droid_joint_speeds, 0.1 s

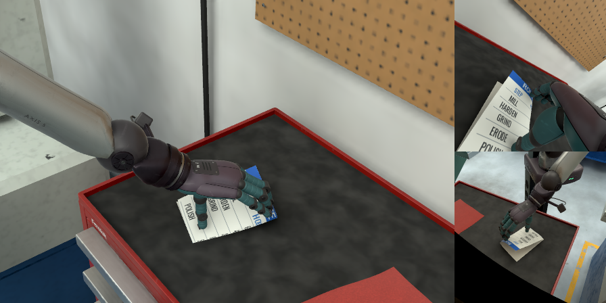R joints -26 44 -63 123 54 -4 1, 429 -297 29, 8 -27 -96, 31 -91 28, 92, tips 16 -6 125, 21 100 125, 4 101 125, -13 100 121, -28 100 105. Torso joints 719. Camera -317 -375 720, 79 9 -60, 12 -99 1

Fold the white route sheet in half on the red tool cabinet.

[0.18, 0.11, -0.14, -0.27, -0.08, 0.79, 0.01, 0.04, 0.000, 0.000, 0.000, 0.000, 0.000, 0.000, 0.000, 0.000, 0.000, 0.000, 0.000, 0.000, 0.000, 0.000, 0.000, 0.000]
